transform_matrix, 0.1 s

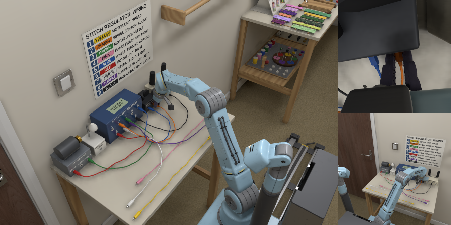R 650 -189 880, 30 0 -95, -1 -100 0, 12. Base. Camera -134 749 1939, 44 -59 -67, -80 -59 -1
matrix: 0.953 -0.006 0.303 0.650 -0.006 -1.000 -0.001 -0.189 0.303 -0.001 -0.953 0.880; gripper: 0.012
base: 0.000 0.000 0.000

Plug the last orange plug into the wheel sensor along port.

matrix: 0.952 -0.006 0.305 0.649 -0.006 -1.000 0.000 -0.189 0.305 -0.002 -0.952 0.880; gripper: 0.000
